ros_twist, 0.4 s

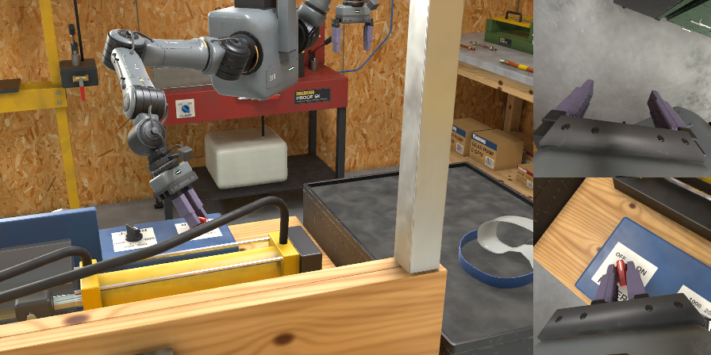R 272 -781 968, 57 -1 -82, -1 -100 0, 19. L 320 6 1210, 0 -5 -100, -64 -76 4, 94. Base. Camera 1020 -1823 1581, -45 81 -38, 88 47 -2

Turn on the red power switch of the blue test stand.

right_twist: {linear: {x: 0.001, y: -0.001, z: -0.001}, angular: {x: 0.00, y: 0.00, z: -0.06}}
right_gripper: {position: 0.000}
left_twist: {linear: {x: 0.000, y: 0.000, z: 0.000}, angular: {x: 0.00, y: 0.00, z: 0.00}}
left_gripper: {position: 0.094}
cmd_vel: {linear: {x: 0.000, y: 0.000}, angular: {z: 0.000}}
